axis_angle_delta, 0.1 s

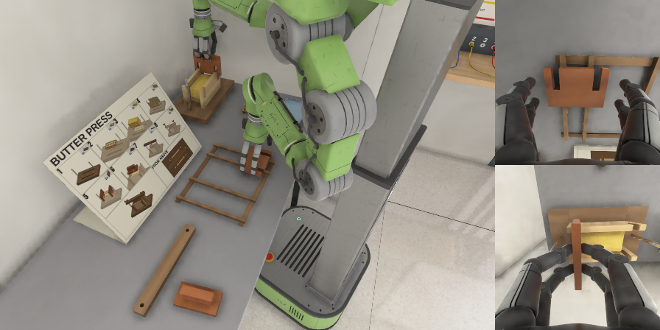R 634 -94 168, -1 1 -100, -28 96 1, 5, tips 18 -11 145, 18 10 146, -18 10 146, -18 -11 146. L 230 126 52, 1 0 -100, -25 97 0, 126, tips 19 72 147, 18 -72 147, -18 -72 147, -18 72 147. Base. Camera -200 742 819, 41 -54 -74, -79 -61 0

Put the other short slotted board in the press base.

right position: 0.0 0.0 -0.7; gripper: 0.0; thumb: 0.0 2.9 -1.7; index: 0.0 -4.2 -3.3; middle: 0.0 -4.2 -3.0; ring: 0.0 4.1 -3.0
left position: 0.0 -0.2 -0.8; rotation: -0.05 0.12 0.99 0.5; gripper: 12.5; thumb: 0.0 -0.2 0.0; index: 0.0 0.2 0.0; middle: 0.0 0.2 0.0; ring: 0.0 -0.2 0.0
